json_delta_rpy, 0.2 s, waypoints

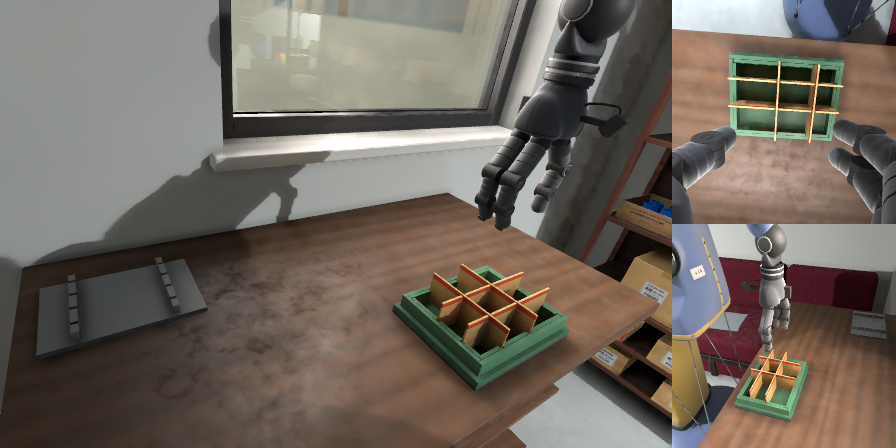R 523 -263 237, 0 1 -100, 3 100 1, 94, tips 0 -59 177, 15 58 179, -15 57 179. Camera 264 282 447, 70 -54 -46, -56 -82 11

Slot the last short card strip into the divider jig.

{"arm": {"position": {"x": -2.3, "y": 0.5, "z": 4.9}, "rotation": {"roll": 0.0, "pitch": 0.1, "yaw": 0.0}, "grip": 0.90, "thumb": {"thumb_x": 0.0, "thumb_y": -27.0, "thumb_z": 0.0}, "index": {"index_x": 0.0, "index_y": 22.0, "index_z": 0.0}, "middle": {"middle_x": 0.0, "middle_y": 22.0, "middle_z": 0.0}}}
